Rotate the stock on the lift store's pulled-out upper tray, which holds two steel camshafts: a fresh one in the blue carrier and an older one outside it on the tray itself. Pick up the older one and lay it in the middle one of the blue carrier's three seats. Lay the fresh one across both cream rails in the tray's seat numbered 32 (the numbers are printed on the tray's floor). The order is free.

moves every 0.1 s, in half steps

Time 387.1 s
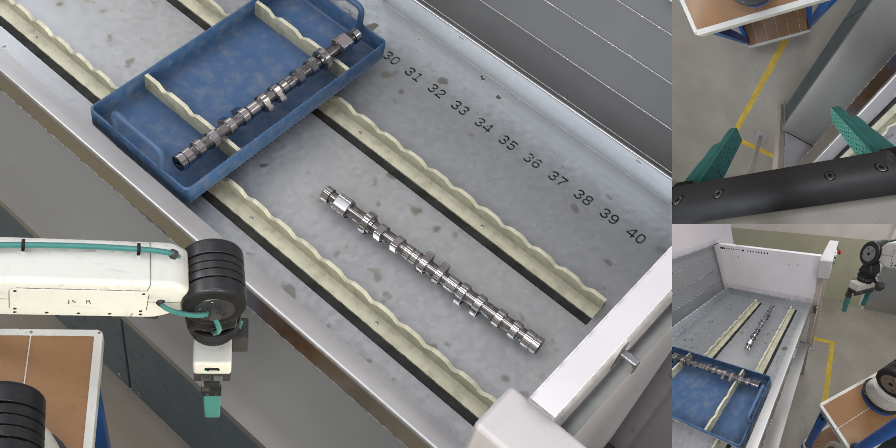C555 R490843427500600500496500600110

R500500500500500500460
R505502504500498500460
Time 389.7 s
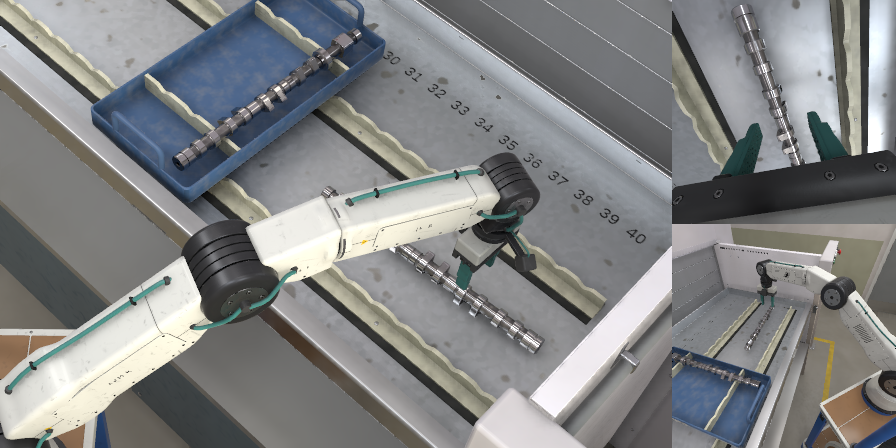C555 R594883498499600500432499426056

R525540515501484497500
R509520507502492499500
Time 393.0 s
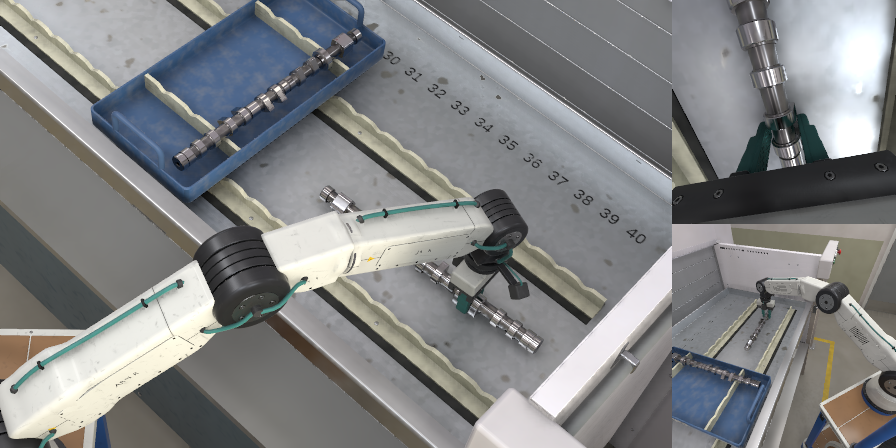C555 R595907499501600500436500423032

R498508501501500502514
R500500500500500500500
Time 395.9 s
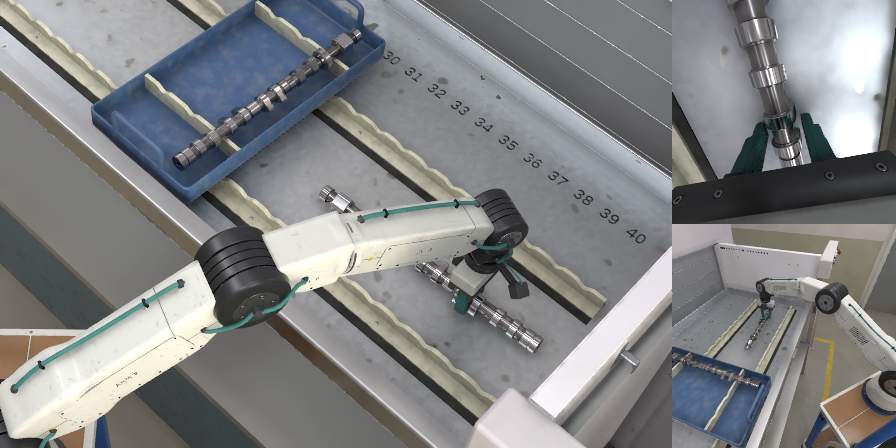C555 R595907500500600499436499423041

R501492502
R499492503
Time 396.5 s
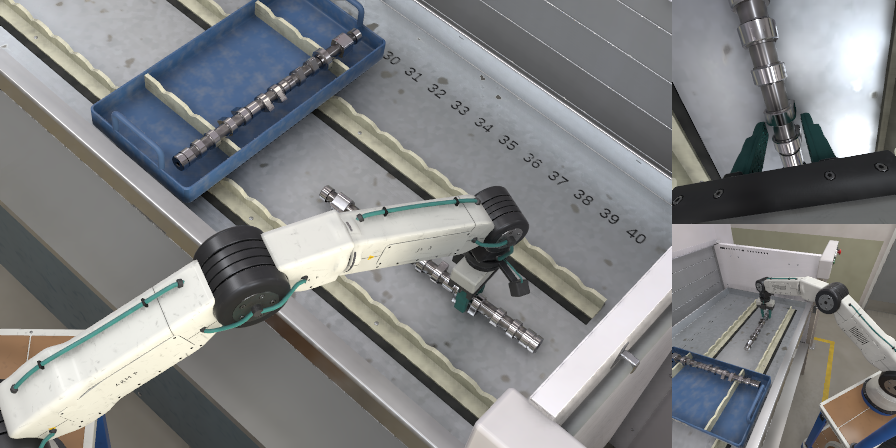C555 R595906500500600499436499423041

hold
hold
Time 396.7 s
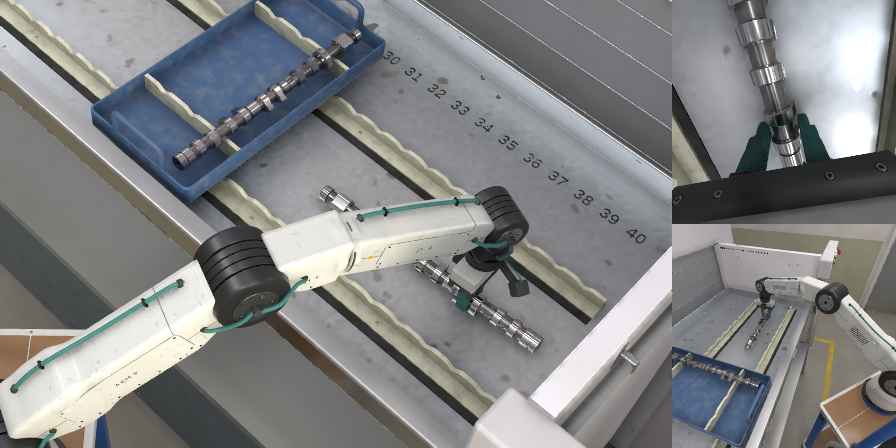C555 R595906500500600499436499423033

hold
R502500499
hold
R503502498
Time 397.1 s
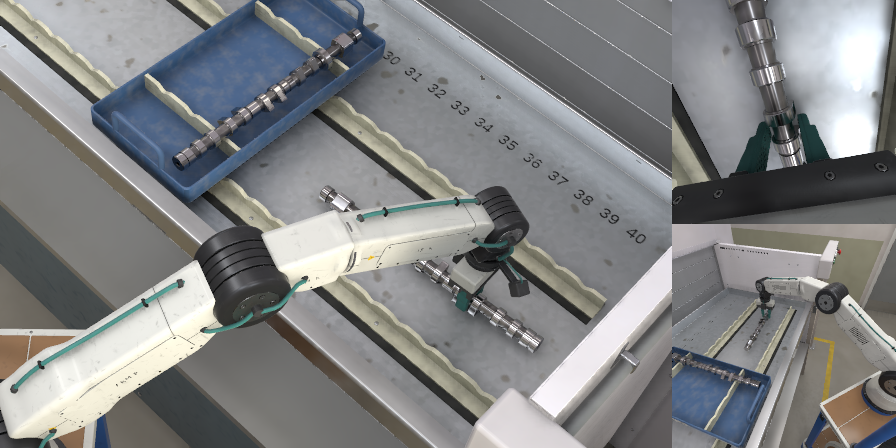C555 R595906500500600499436499423034

R505504497
R507508496
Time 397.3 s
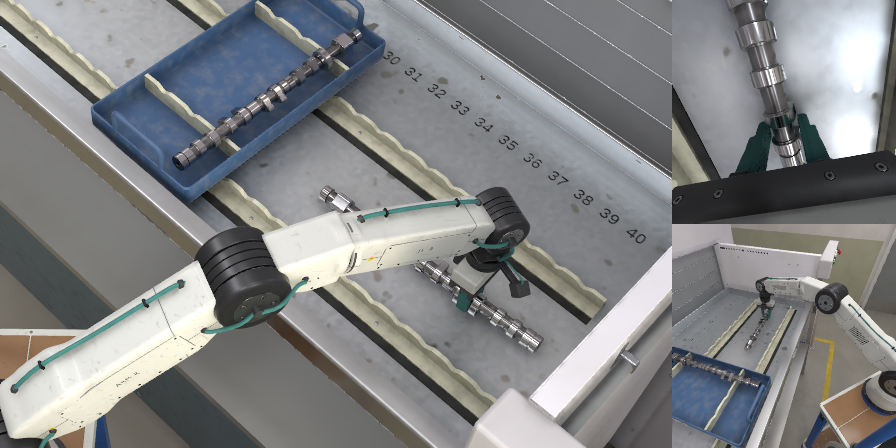C555 R595906500500600499436499423033

R505508497
R504508495
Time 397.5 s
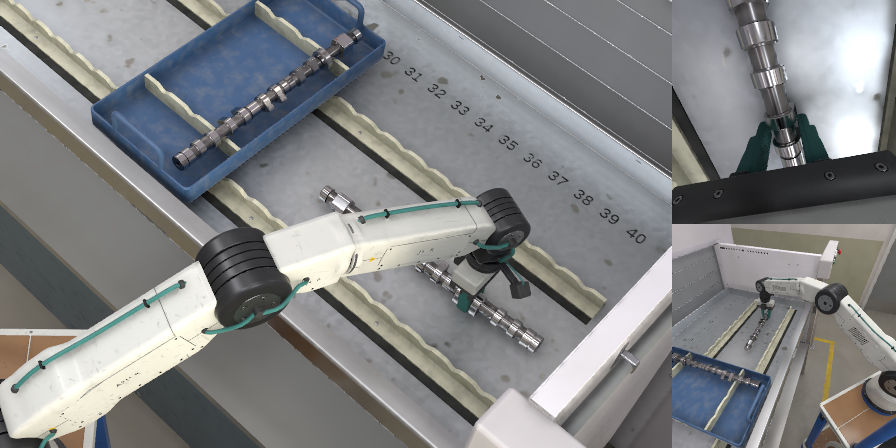C555 R596906500499600500436499423033

R504510495
R506510494
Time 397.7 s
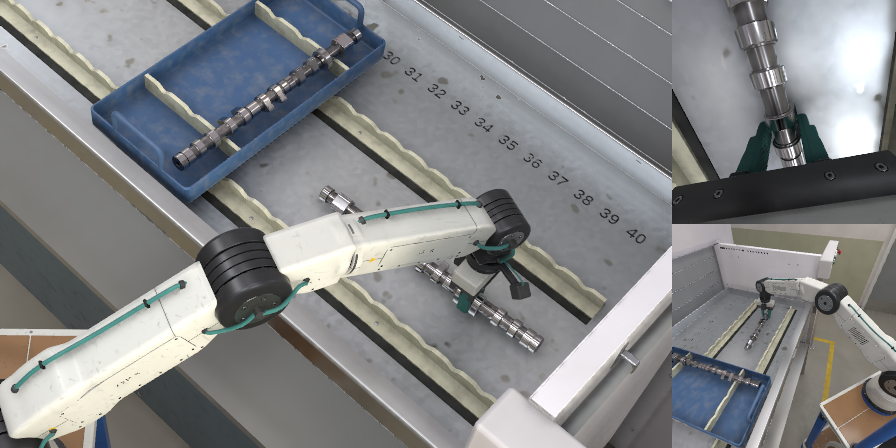C555 R596907500499600500436499423033

R504508495500498500500
hold
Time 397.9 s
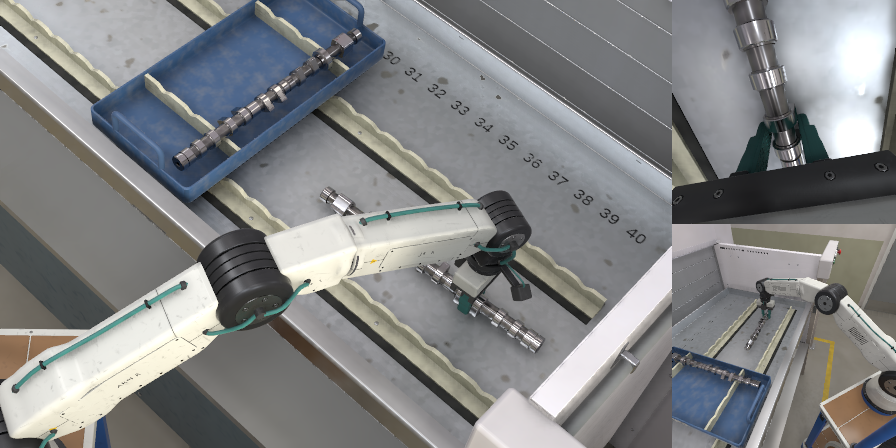C555 R596907499499600500436499423033

R499502498
R499502498500500500467
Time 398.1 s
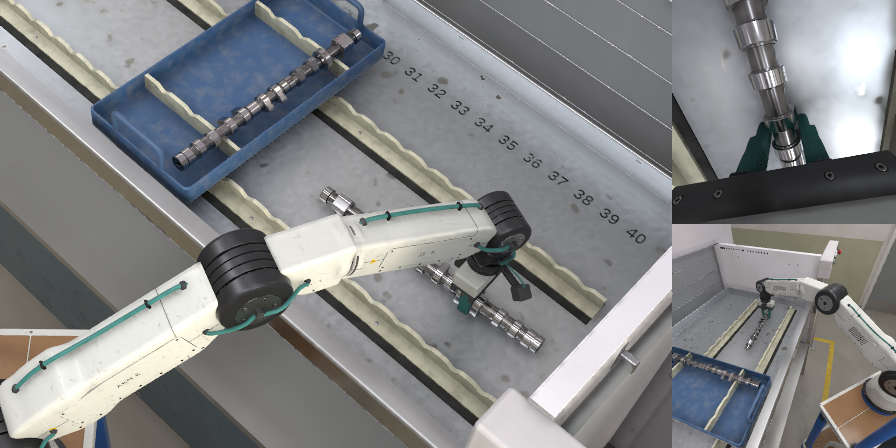C555 R596907499499600500436499423033

R500502500
hold
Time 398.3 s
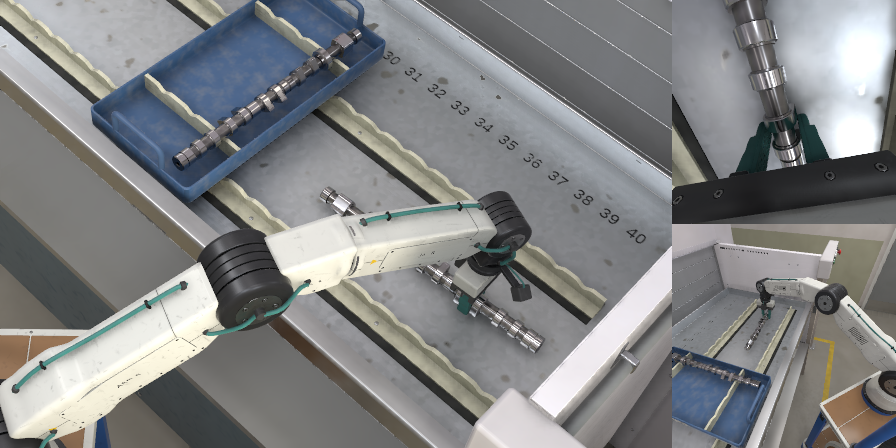C555 R596907499499600500436499423033

hold
hold
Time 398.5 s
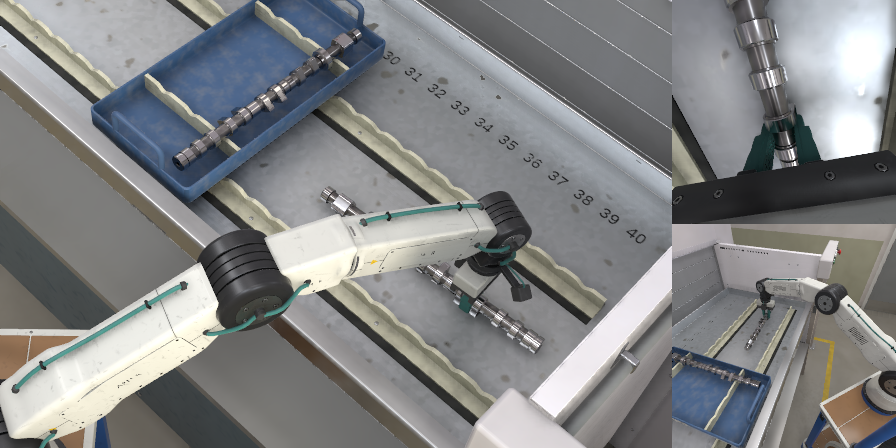C555 R596908499499600500436499423023

R503500501
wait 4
R500492500
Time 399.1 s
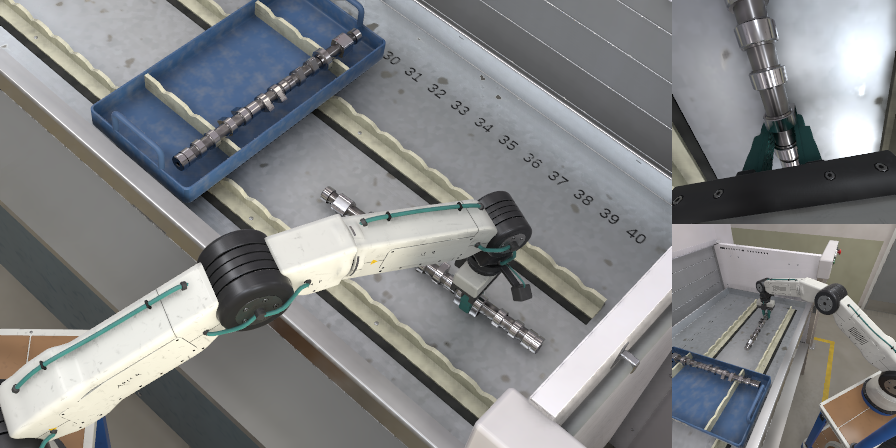C555 R596908499499600500436499423024

R500482500
R500464500
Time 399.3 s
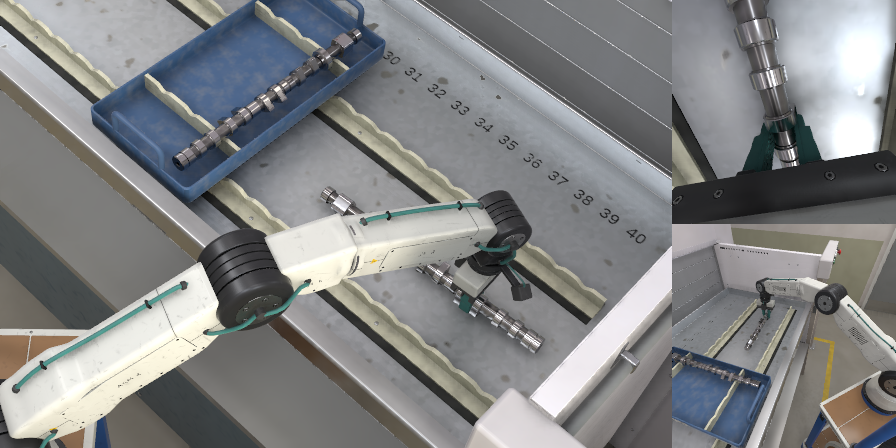C555 R596907499499600499436499423024

R500444500
R500422500
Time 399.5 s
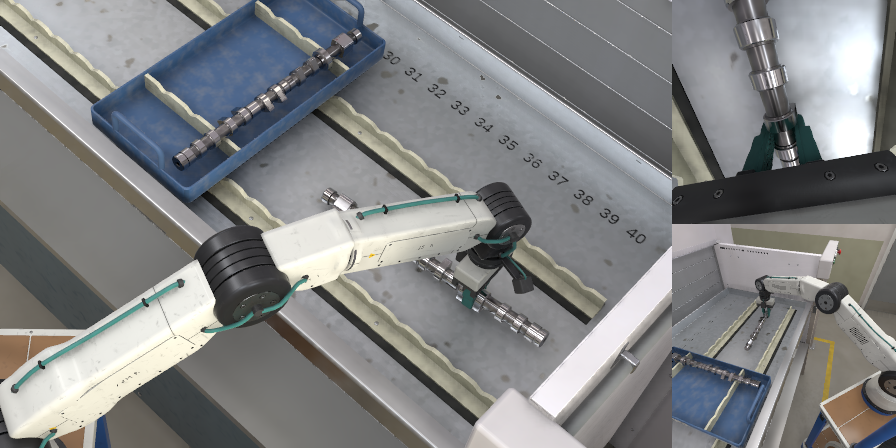C555 R597902499503600496436499423024

R496402505507502503500
R485374506511504510500
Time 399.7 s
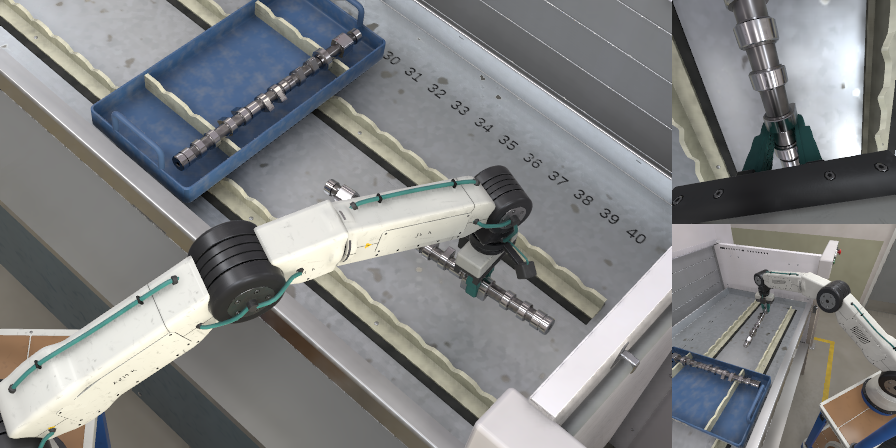C555 R597895499505600496436500423024

R476368507509508511500
R460386524508514509500
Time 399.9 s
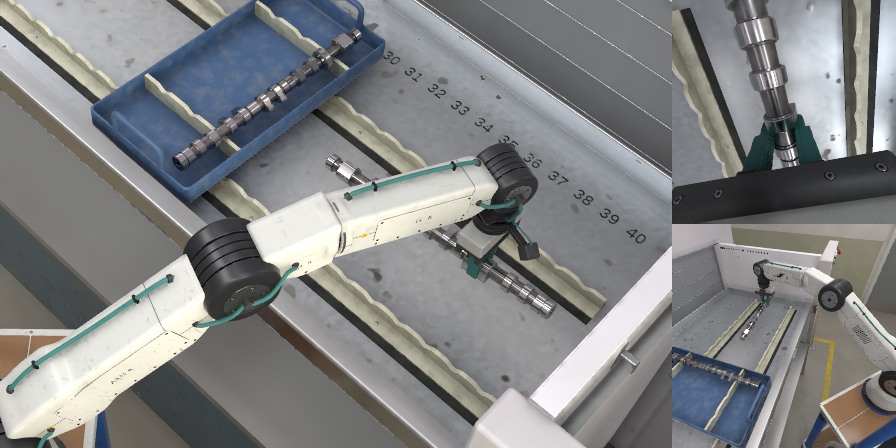C555 R594879500503600497433500426024

R445412544507516508500
R425434558509520507500
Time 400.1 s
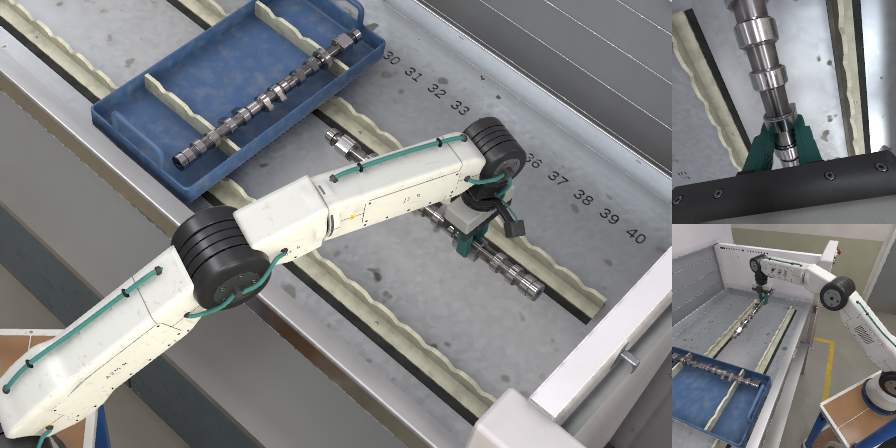C555 R588871506505600495427500432024

R412456564511522510500
R407474567512524512500
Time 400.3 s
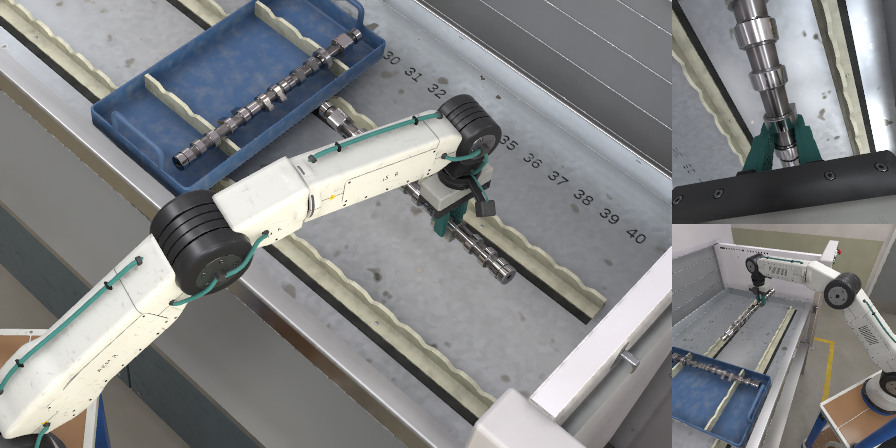C555 R580869511505600495421501438024

R407482567512528512500
R408482569512530509500
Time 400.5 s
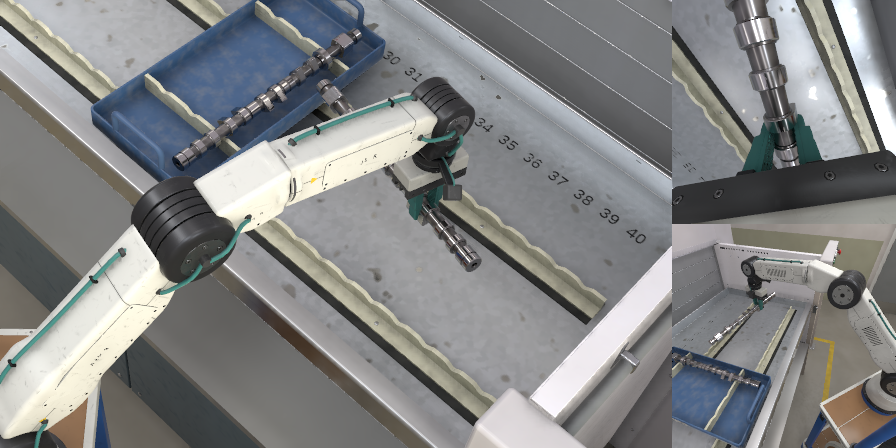C555 R568869520504600494412501452024

R415484572514530508500
R417484572514530508500
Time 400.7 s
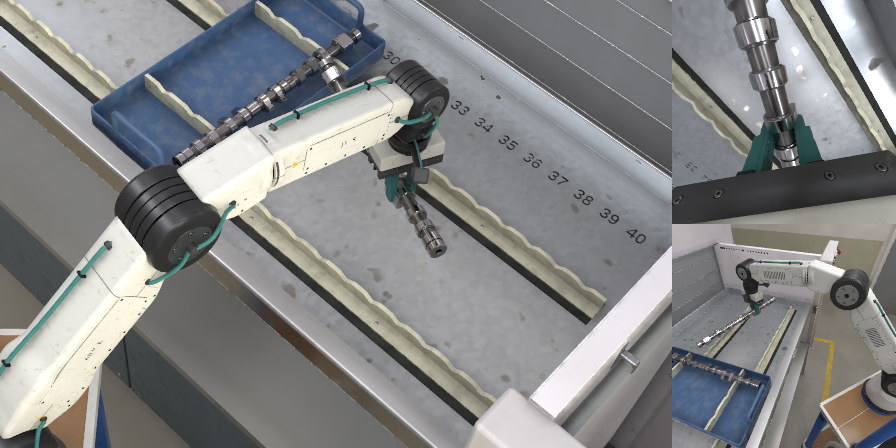C555 R561869526504600494408501462024

R418486570514530508500
R415482569514530508500
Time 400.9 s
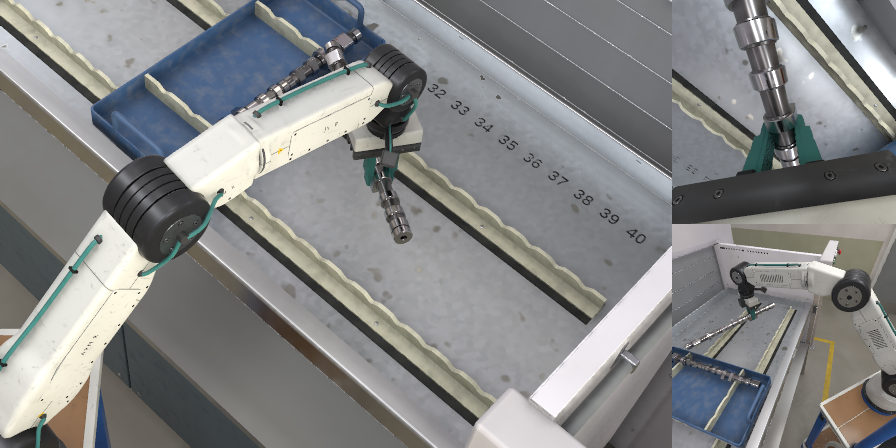C555 R550869535502600493402501479024

R415482569515530505500
R414486570516530504500
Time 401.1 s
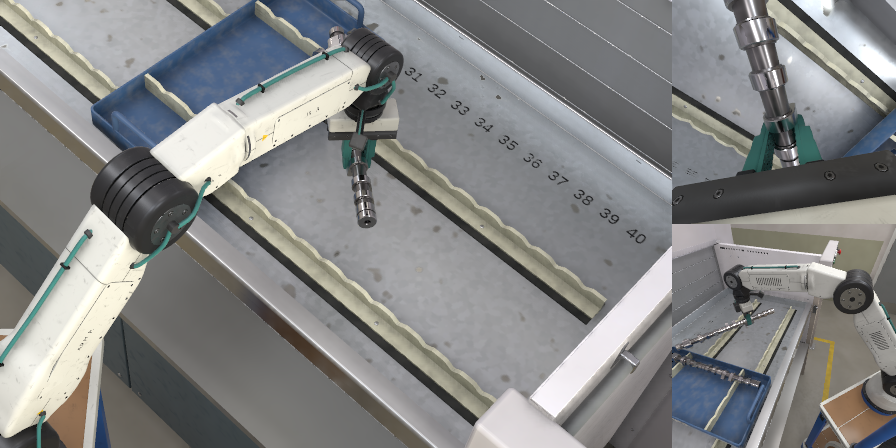C555 R541868542501600493400501494024

R414488570515530502500
R415486569515528502500
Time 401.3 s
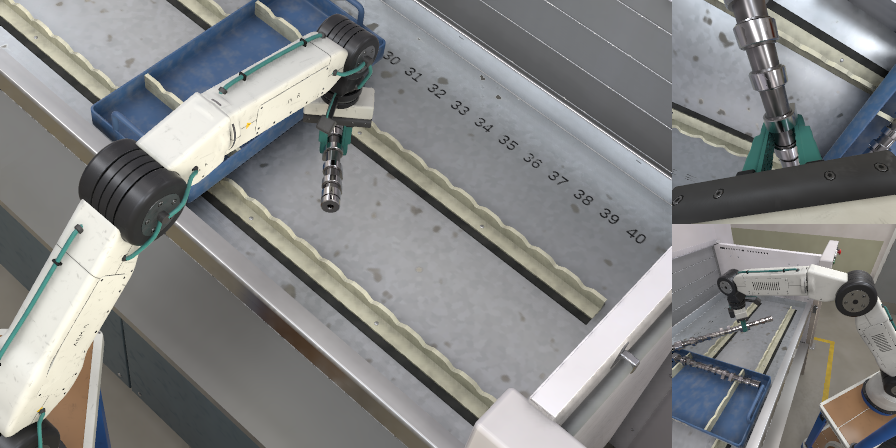C555 R531869550500600494400501508024

R416486571514528501500
R416484571516530500500
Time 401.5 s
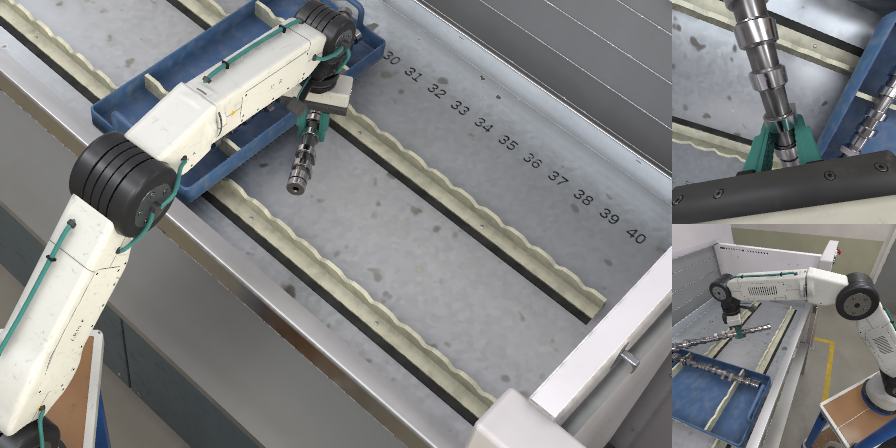C555 R522869557499600493402501522024

R416484571515530498500
R420482569515528498500
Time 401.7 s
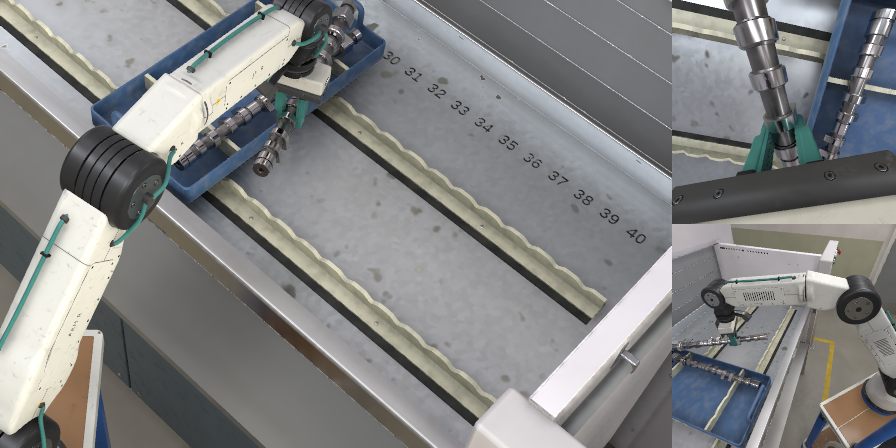C555 R512869565499600494407501536024

R421484570514528496500
R422486568514528496500
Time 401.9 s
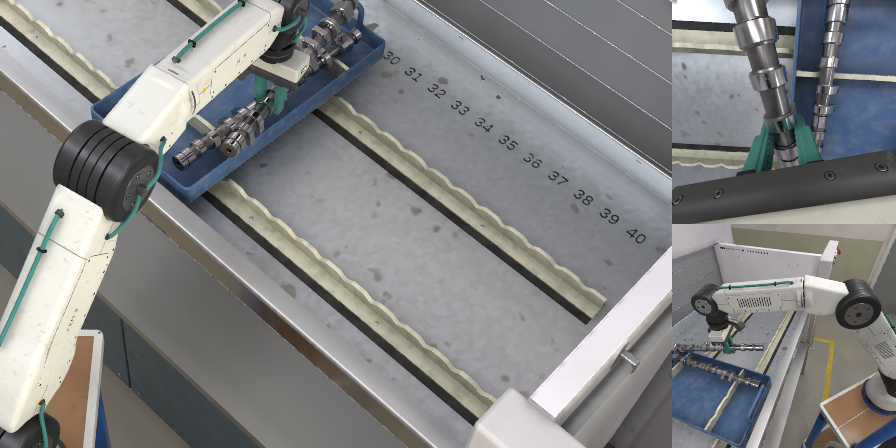C555 R506868570498600494411501545024

R419490564513526495500
R421488563513522495500
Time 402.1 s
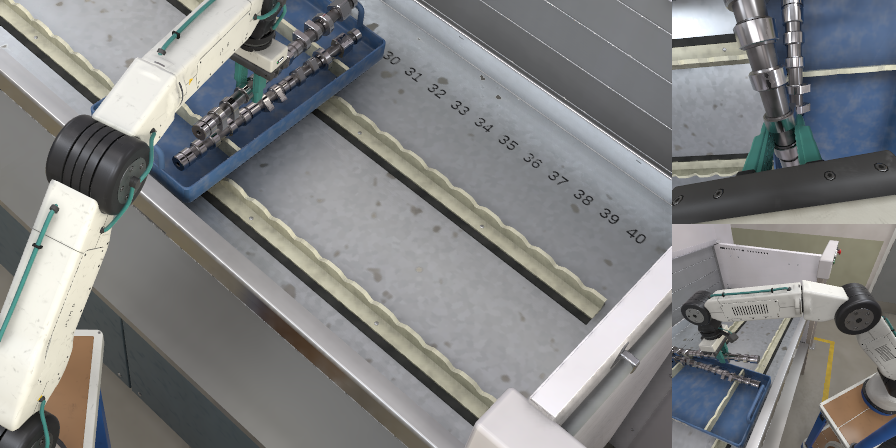C555 R496869577497600495417501556024

R424482564513518495500
R435482555512512493500
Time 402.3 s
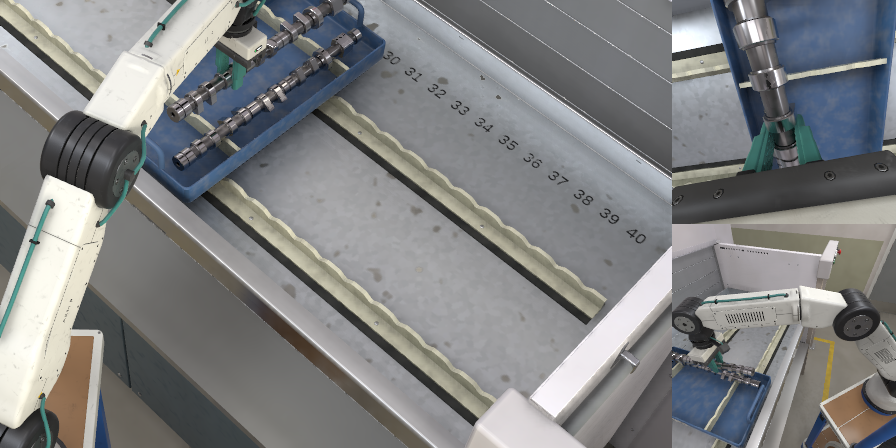C555 R488869584496600496423500563024

R448482545511508491500
R466484532511506491500
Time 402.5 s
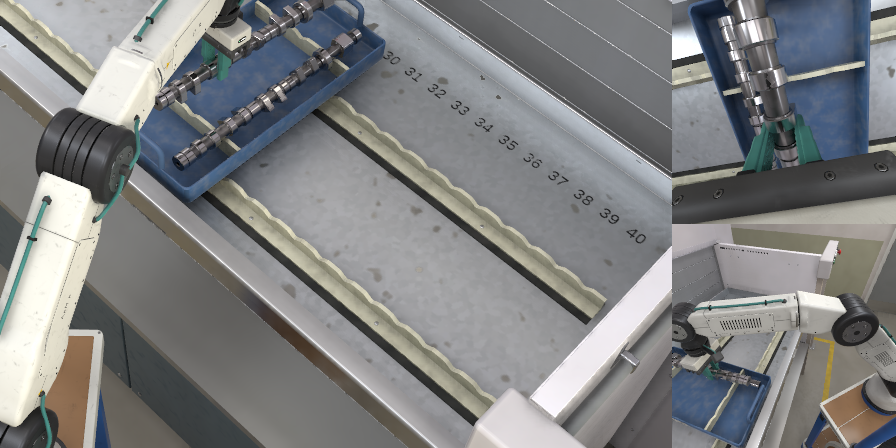C555 R481868588496600495425500567024

R483486522511504491500
R494486510
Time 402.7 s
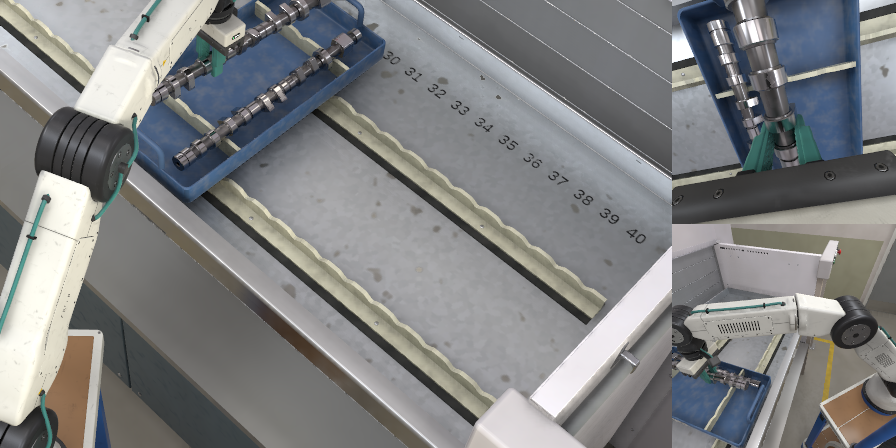C555 R478869591496600496427500568024

hold
hold
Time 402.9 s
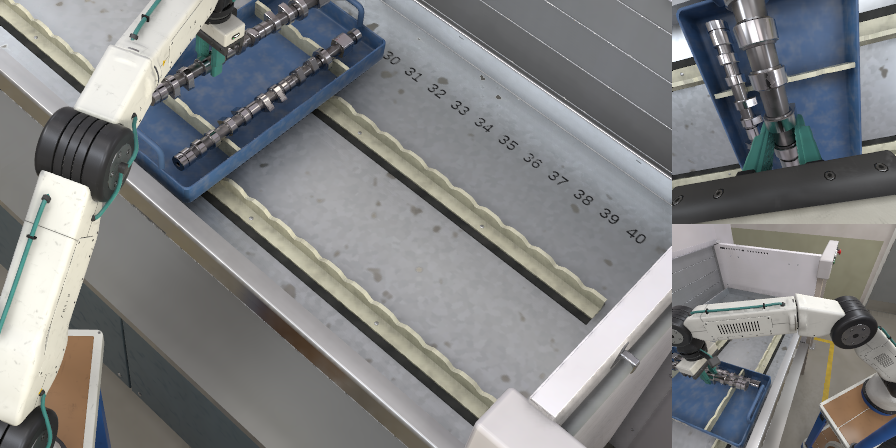C555 R478869591496600496426500568024

R504484502513502487500
R502484503515502486500
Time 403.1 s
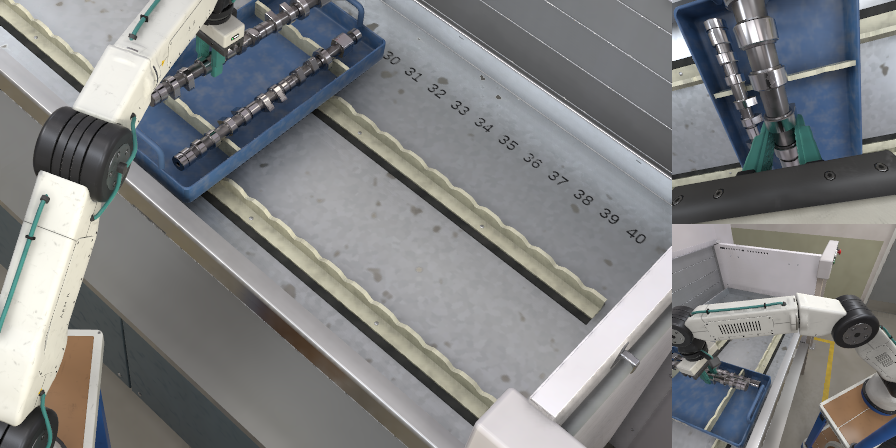C555 R478869591497600497427500568024

hold
R504484502510498489500
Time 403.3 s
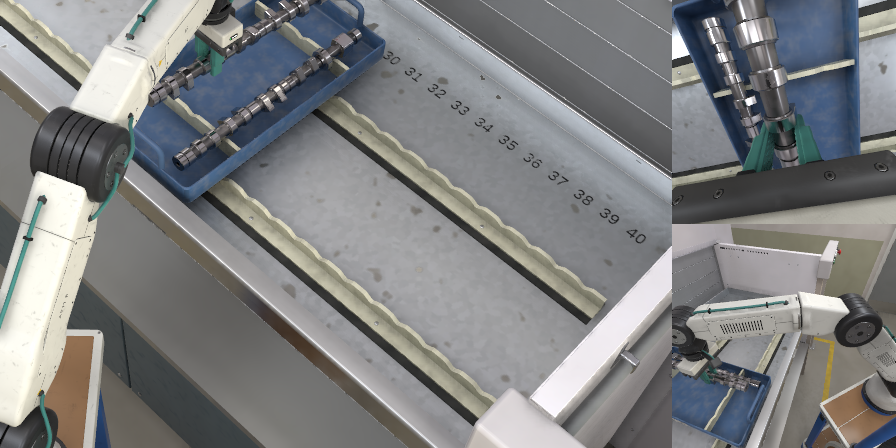C555 R478868591498600499427499568024

R504486502510498489500
R502486503512500488500
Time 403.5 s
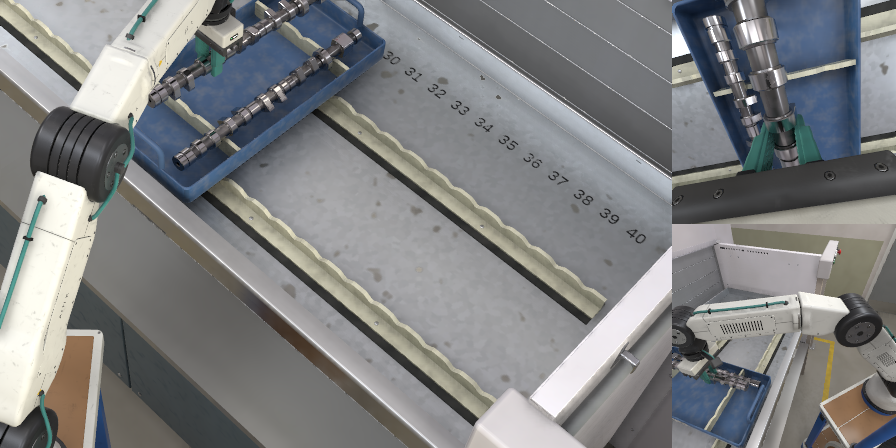C555 R478869591499600499426500568024

R502484503512502488500
hold
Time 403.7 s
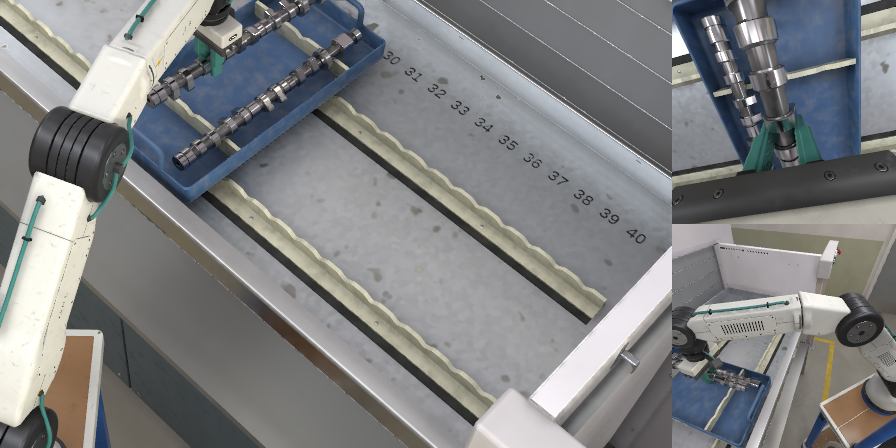C555 R478869591499600499427500568024

hold
hold
R501486502513500490500
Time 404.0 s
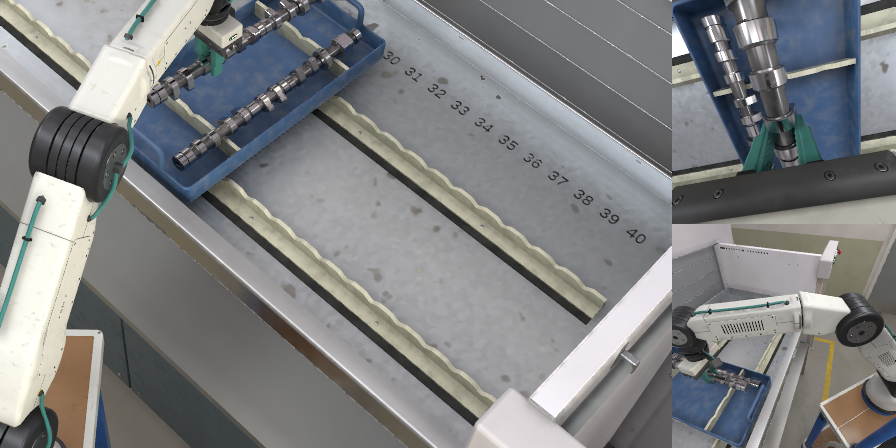C555 R478869591499600499427500568024

R499492503
R498500504
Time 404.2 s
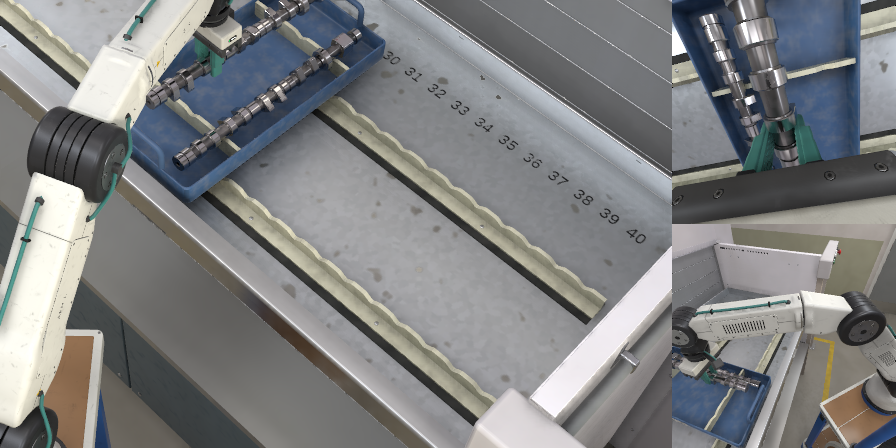C555 R478869591500600501427499568024

R498524504508498490500
R498550504
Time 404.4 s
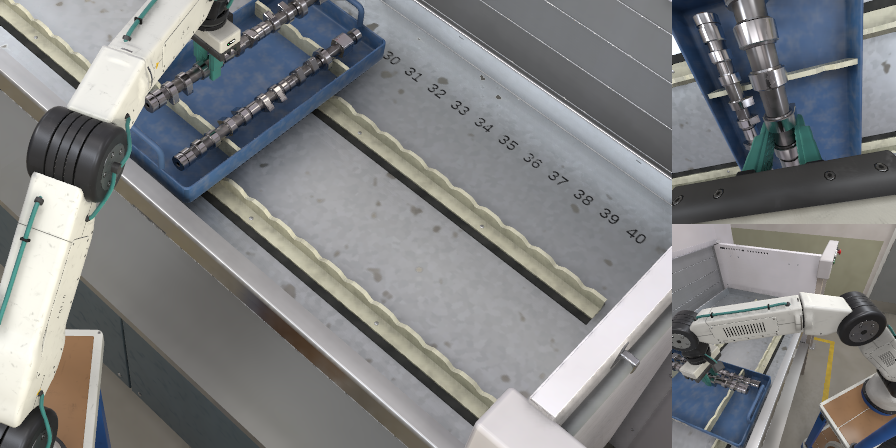C555 R478873591500600501426499568024

R498562504
R500560504
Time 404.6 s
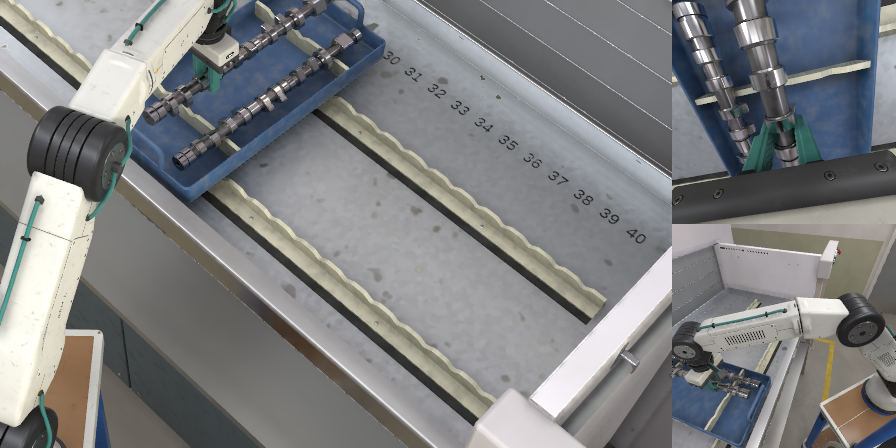C555 R477882591500600500426500567024

R503546505
R502530503
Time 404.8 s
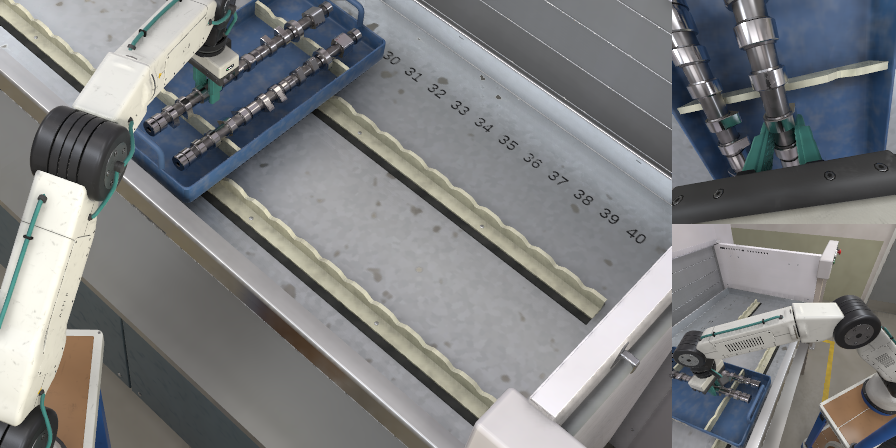C555 R477888592500600500426500567024

R500518504
R499510505
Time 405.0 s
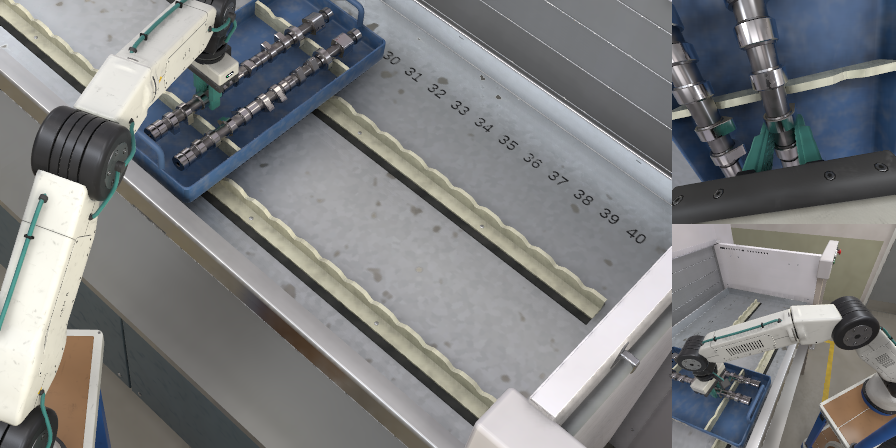C555 R478893592501600501427500568024

R497504502
hold
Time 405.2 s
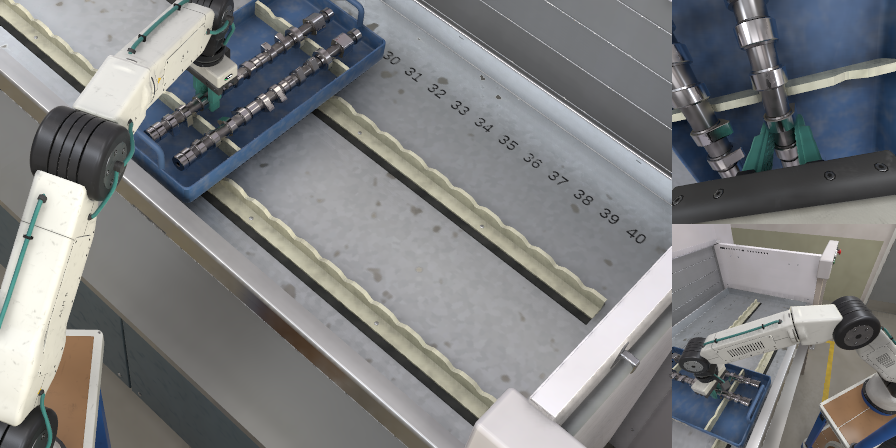C555 R477893592501600502427500568024

R498512501495498503532
hold
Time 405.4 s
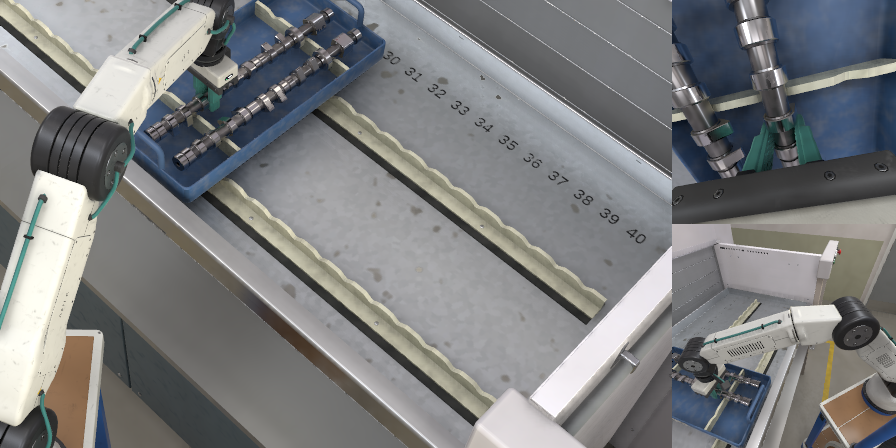C555 R477893592501600502427500568024

hold
R497510499502498499500
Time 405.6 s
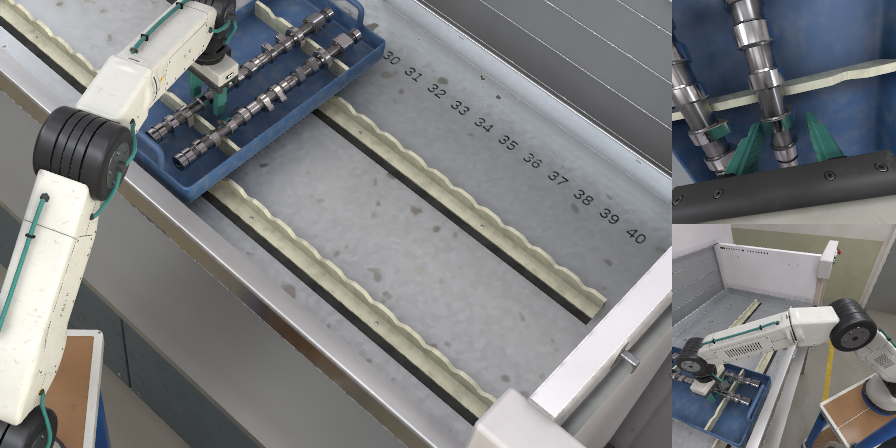C555 R477894593500600500427500568056

hold
hold
